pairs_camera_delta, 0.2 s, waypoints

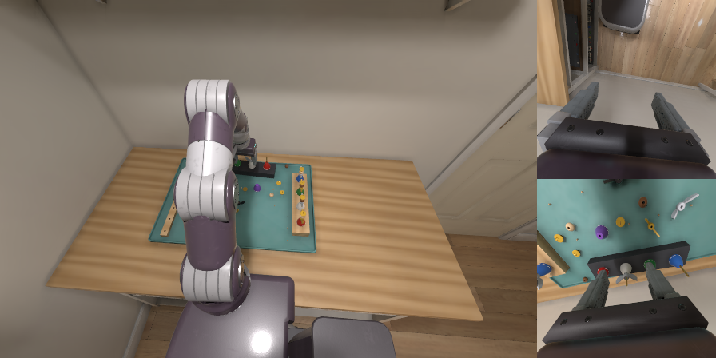R -93 -75 879, 4 43 90, -99 -12 10, 65. L -468 420 326, 0 61 79, -7 79 -61, 94. Base. Head -86 52. Camera 1590, 0 -61 -79

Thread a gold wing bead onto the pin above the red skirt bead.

R: position x=-11 y=+31 z=-21 rotation rx=-0.4 ry=-0.1 rz=+0.0 | L: position x=+0 y=+0 z=+0 | base forward=+0 left=+0 turn_left=+0.0 | head pan=+0.1 tilt=+0.0
